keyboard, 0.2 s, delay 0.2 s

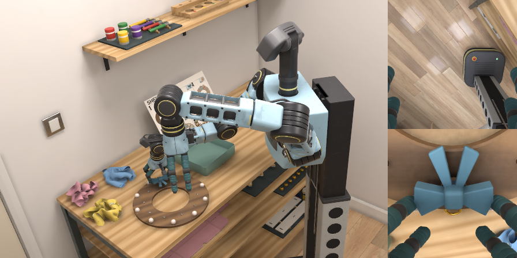R -287 1189 1558, -13 95 28, -91 0 -42, 70, tips 19 -42 131, 19 45 131, -19 33 131, -19 -32 131. L -112 718 943, 0 100 0, -9 0 100, 112, tips 19 66 131, 19 -66 131, -19 -66 131, -19 66 131. Base. Camera 1242, -5 53 85, 99 10 0

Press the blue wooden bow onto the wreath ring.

R> f5 x16 thumb 0 8 -2 index 0 -10 -3 middle 0 -10 -3 ring 0 11 -3
